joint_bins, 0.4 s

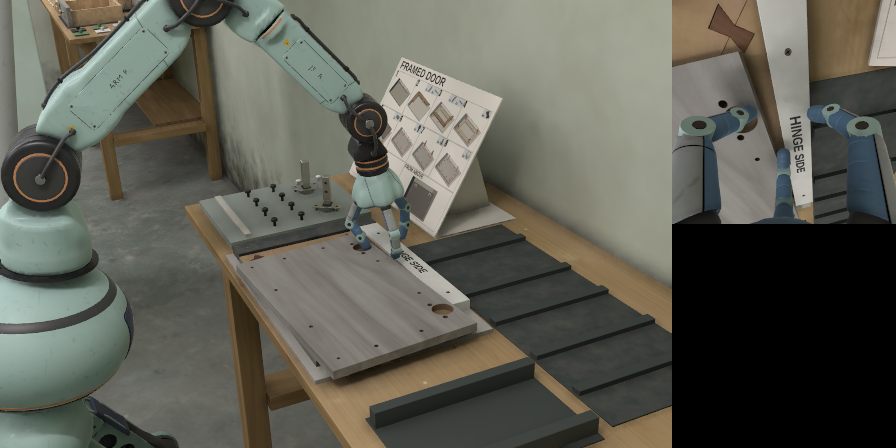R joints 9 34 96 2 32 28, 537 -89 28, 15 -3 -99, 77 -62 13, 66, tips 0 -42 146, 33 19 146, -37 21 146. Torso joints 255. Base. Camera -71 -1340 699, 34 84 -41, 92 -40 -5

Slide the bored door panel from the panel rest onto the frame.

123 127 129 115 126 141 148 128 117 129 135 132 129 123 130 129 128 128 128 128
